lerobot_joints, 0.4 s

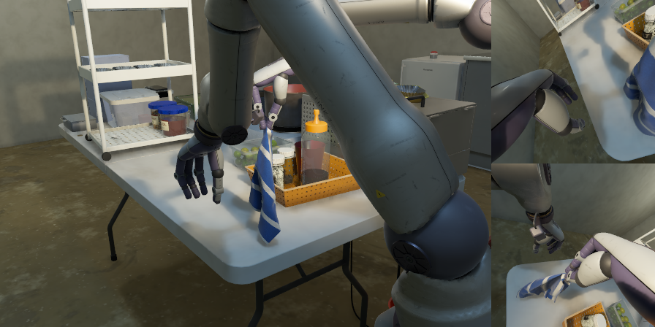R joints -49 60 48 3 48 -25, 506 286 269, 2 8 -100, 35 93 8, 0, tips 17 42 138, 23 55 138, 6 53 138, -12 53 134. L joints 27 15 129 -122 15 113, 468 423 134, -4 -6 -100, -89 -45 6, 43, tips 17 -22 137, 25 -81 138, 6 -82 138, -15 -82 134. Camera -368 519 481, 93 -20 -32, -22 -98 -3
{"right_j1.pos": -48.7, "right_j2.pos": 60.1, "right_j3.pos": 48.2, "right_j4.pos": 3.4, "right_j5.pos": 48.0, "right_j6.pos": -24.6, "right_grip.pos": 0, "right_thumb_x.pos": 16.7, "right_thumb_y.pos": 42.4, "right_thumb_z.pos": 137.9, "right_index_x.pos": 22.7, "right_index_y.pos": 54.9, "right_index_z.pos": 138.1, "right_middle_x.pos": 5.5, "right_middle_y.pos": 52.9, "right_middle_z.pos": 138.4, "right_ring_x.pos": -11.9, "right_ring_y.pos": 52.8, "right_ring_z.pos": 133.8, "left_j1.pos": 26.6, "left_j2.pos": 14.9, "left_j3.pos": 129.3, "left_j4.pos": -121.9, "left_j5.pos": 14.6, "left_j6.pos": 113.1, "left_grip.pos": 40, "left_thumb_x.pos": 16.5, "left_thumb_y.pos": -22.1, "left_thumb_z.pos": 136.9, "left_index_x.pos": 25.2, "left_index_y.pos": -81.1, "left_index_z.pos": 137.7, "left_middle_x.pos": 5.5, "left_middle_y.pos": -81.6, "left_middle_z.pos": 138.1, "left_ring_x.pos": -14.6, "left_ring_y.pos": -82.2, "left_ring_z.pos": 134.0}

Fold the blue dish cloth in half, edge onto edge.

{"right_j1.pos": -48.2, "right_j2.pos": 62.3, "right_j3.pos": 43.1, "right_j4.pos": 8.0, "right_j5.pos": 52.1, "right_j6.pos": -32.1, "right_grip.pos": 0, "right_thumb_x.pos": 20.1, "right_thumb_y.pos": 72.5, "right_thumb_z.pos": 125.3, "right_index_x.pos": 20.7, "right_index_y.pos": 37.3, "right_index_z.pos": 130.2, "right_middle_x.pos": 5.5, "right_middle_y.pos": 44.3, "right_middle_z.pos": 133.9, "right_ring_x.pos": -12.4, "right_ring_y.pos": 53.5, "right_ring_z.pos": 133.8, "left_j1.pos": 26.6, "left_j2.pos": 14.9, "left_j3.pos": 129.3, "left_j4.pos": -121.9, "left_j5.pos": 14.6, "left_j6.pos": 113.1, "left_grip.pos": 41, "left_thumb_x.pos": 16.7, "left_thumb_y.pos": -22.1, "left_thumb_z.pos": 137.0, "left_index_x.pos": 24.9, "left_index_y.pos": -81.2, "left_index_z.pos": 137.6, "left_middle_x.pos": 5.5, "left_middle_y.pos": -81.0, "left_middle_z.pos": 138.4, "left_ring_x.pos": -15.1, "left_ring_y.pos": -82.8, "left_ring_z.pos": 133.9}
